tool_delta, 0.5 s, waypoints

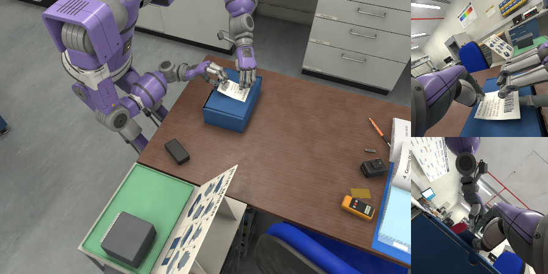R 26 909 938, 81 44 -39, 46 -89 -5, 21, tips 15 29 124, 21 65 126, 4 64 125, -13 65 122. L 97 910 913, -5 93 -35, -20 34 92, 0, tips 15 -47 122, 21 -53 125, 4 -49 124, -13 -51 122. Base. Camera 1771, -3 80 60, 100 4 0

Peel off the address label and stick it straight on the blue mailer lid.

R500498502500500500499t500500501i500500500m500500500r500500500 L504499503501500499501t504475486i499518492m500506497r500499500 B500500500
